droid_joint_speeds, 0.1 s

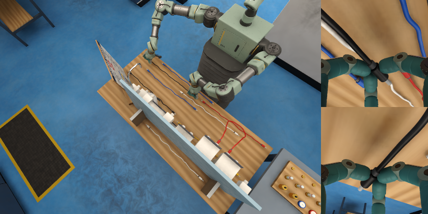R joints 79 75 -114 101 81 -75 61, 387 -547 46, 6 -29 -95, 100 -1 7, 8, tips 0 -15 132, 9 8 131, -4 9 130. L joints 86 -1 -123 103 102 -85 133, 378 2 44, 7 21 -98, -100 1 -7, 9, tips 0 15 132, 9 -8 131, -5 -9 131. Torso joints 382. Base. Camera 910 212 1301, -20 -26 -94, -70 71 -5

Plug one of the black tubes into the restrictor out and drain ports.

[0.00, 0.00, 0.00, 0.00, 0.00, 0.00, 0.00, 1.00, 0.000, 0.000, 0.000, 0.000, 0.000, 0.000, 0.000, 0.000, 0.000, 0.00, 0.00, 0.00, 0.00, 0.00, 0.00, 0.00, 1.00, 0.000, -0.010, -0.005, -0.010, 0.005, -0.010, 0.010, 0.005, -0.010, 0.000, 0.000, 0.000, 0.00]
